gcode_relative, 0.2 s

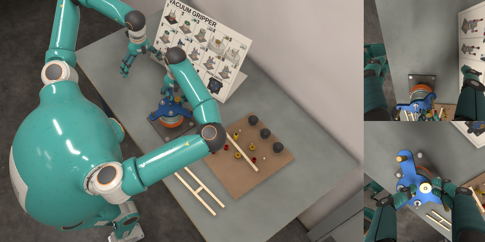R 431 12 150, 0 0 -100, 85 -52 0, 30, tips 0 -24 146, 12 23 147, -12 23 147. L 385 218 164, -1 0 -100, 100 9 -1, 126, tips 0 84 140, 12 -83 141, -12 -83 141. Base. Camera 63 -672 1284, 25 44 -86, 87 -50 0

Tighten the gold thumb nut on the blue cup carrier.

T1 G91 G1 X-0.2 Y0.2 Z-3.0 A-0.1 B0.0 C0.1 S29.5
